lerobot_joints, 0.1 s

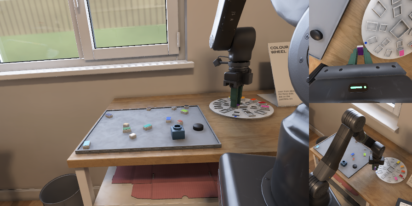R joints -13 50 92 0 39 -43, 545 47 74, 0 0 -100, 83 -56 0, 18. Torso joints 473. Base. Camera -145 159 312, 91 27 -32, 26 -96 -7
{"j1.pos": -13.1, "j2.pos": 49.6, "j3.pos": 91.5, "j4.pos": 0.3, "j5.pos": 38.8, "j6.pos": -42.8, "grip.pos": 17, "t1.pos": 472.6, "forward.pos": 0.0, "left.pos": 0.0, "turn_left.pos": 0.0}

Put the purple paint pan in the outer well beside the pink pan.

{"j1.pos": -6.6, "j2.pos": 52.2, "j3.pos": 85.9, "j4.pos": -0.2, "j5.pos": 41.5, "j6.pos": -43.6, "grip.pos": 12, "t1.pos": 472.6, "forward.pos": -0.1, "left.pos": 0.2, "turn_left.pos": 0.0}
